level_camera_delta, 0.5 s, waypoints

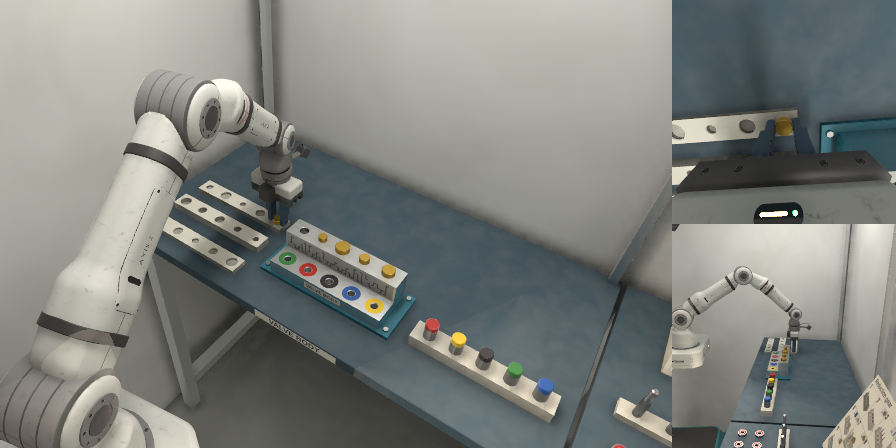R -95 822 923, 0 100 1, 83 0 -56, 24. Base. Camera 850, 3 67 74, 100 -5 0

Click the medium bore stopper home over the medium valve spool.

R502473498500499501476 B500500500
